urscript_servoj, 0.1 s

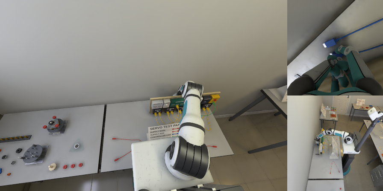R joints 27 90 53 13 33 148, 652 -265 817, 12 7 -99, -99 10 -11, 28, tips 0 33 86, 13 -5 146, -7 -10 125, -12 16 147, 19 6 101. Torso joints 937. Base. Camera 16 175 1875, 59 -9 -80, -14 -99 0
servoj([0.4685, 1.5688, 0.9267, 0.2217, 0.5793, 2.5846])
rq_move(210)
set_thumb([0.000, 0.033, 0.086])
set_index([0.013, -0.005, 0.146])
set_middle([-0.007, -0.010, 0.125])
set_ring([-0.012, 0.016, 0.147])
set_little([0.019, 0.006, 0.101])
set_torso([0.937])
set_base([0.000, 0.000, 0.0000])

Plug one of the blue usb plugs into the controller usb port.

servoj([0.4683, 1.5714, 0.9247, 0.2223, 0.5765, 2.5838])
rq_move(203)
set_thumb([0.000, 0.028, 0.100])
set_index([-0.006, 0.002, 0.133])
set_middle([-0.016, -0.019, 0.105])
set_little([0.021, 0.007, 0.091])
set_base([0.000, 0.000, 0.0001])
